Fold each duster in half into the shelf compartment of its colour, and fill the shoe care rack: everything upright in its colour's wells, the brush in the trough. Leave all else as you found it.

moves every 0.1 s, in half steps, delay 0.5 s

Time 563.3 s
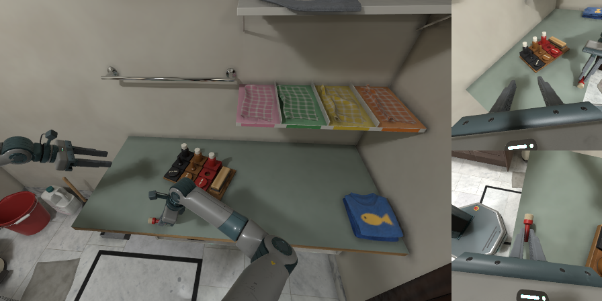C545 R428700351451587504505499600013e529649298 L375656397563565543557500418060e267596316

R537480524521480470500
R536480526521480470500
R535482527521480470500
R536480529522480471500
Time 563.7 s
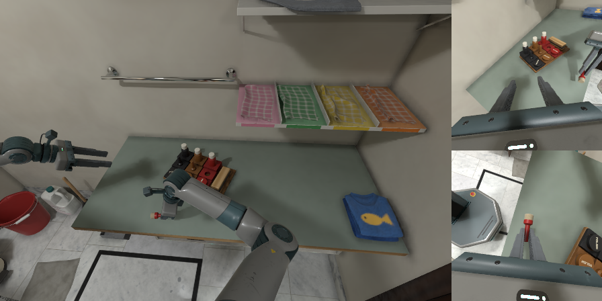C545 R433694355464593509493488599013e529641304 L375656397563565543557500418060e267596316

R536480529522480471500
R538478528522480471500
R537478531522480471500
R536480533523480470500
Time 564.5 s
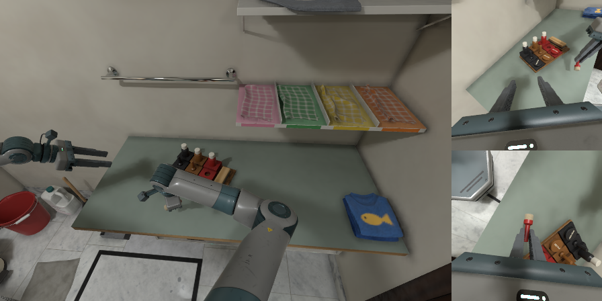C545 R446688365492596528463471588013e528627312 L375656397563565543557500418060e267596316

R540486543522480471500
R540484543522480471500
R539486541522480471500
R539484541522480471500
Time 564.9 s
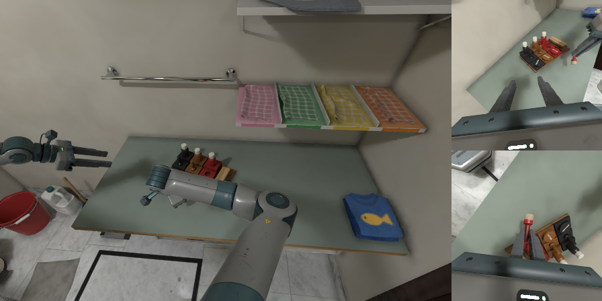C545 R452686372505591540446469578013e528621314 L375656397563565543557500418060e267596316

R539484541523480470500
R539486541522480471500
R536486543522478471500
R532486546522478471500
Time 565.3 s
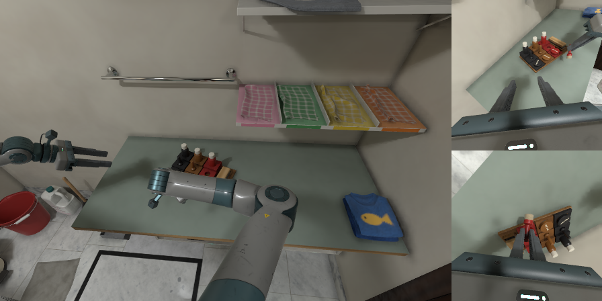C545 R459684380514584552432470567013e528617315 L375656397563565543557500418060e267596316

R529490551522480471500
R525494553522480471500
R521496558523480470500
R517498558523478470500
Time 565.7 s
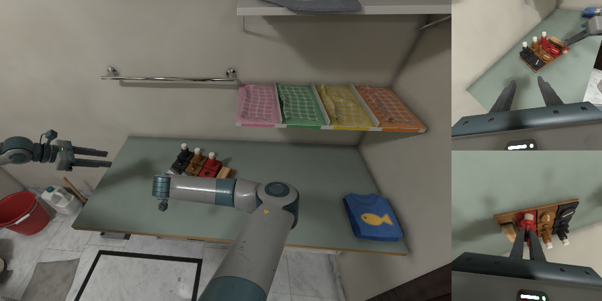C545 R465681388521573565420475554013e530614316 L375656397563565543557500418060e267596316

R515500559522478471500e485498510
R516504557520480472500
R515514548518482476500
R510526534514486481500
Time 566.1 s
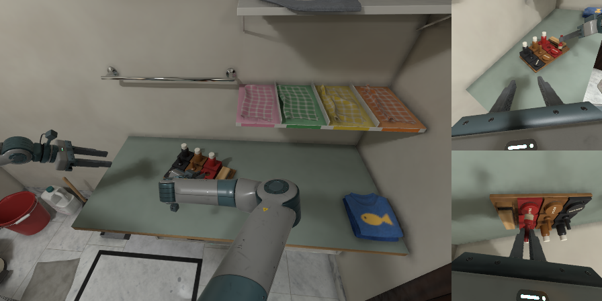C545 R470680397524560576410483541013e529613316 L375656397563565543557500418060e267596316

R506530520509492489500
R505526511
R503516505
hold
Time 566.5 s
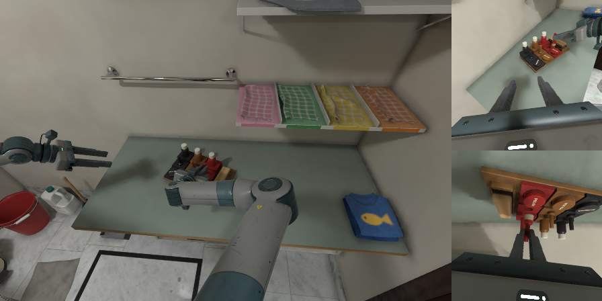C545 R473681408523546586404495528013e527613318 L375656397563565543557500418060e267596316

hold
hold
hold
R498498497
